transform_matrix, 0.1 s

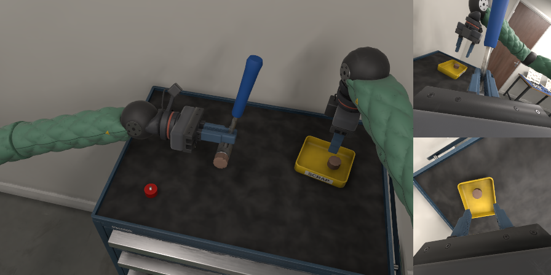R 817 -461 122, 0 0 -100, -100 5 0, 50. L 697 -239 171, 14 -99 0, -96 -13 23, 10. Camera 177 -386 817, 59 23 -77, 36 -93 0
right matrix: -0.047 -0.999 -0.003 0.817 -0.999 0.047 -0.004 -0.461 0.004 0.003 -1.000 0.122; gripper: 0.050
left matrix: 0.226 -0.964 0.139 0.697 0.035 -0.134 -0.990 -0.239 0.973 0.229 0.003 0.171; gripper: 0.010

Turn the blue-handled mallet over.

right matrix: -0.047 -0.999 -0.003 0.814 -0.999 0.047 -0.003 -0.455 0.004 0.003 -1.000 0.132
left matrix: 0.371 -0.918 0.139 0.703 0.055 -0.128 -0.990 -0.238 0.927 0.375 0.003 0.169; gripper: 0.000
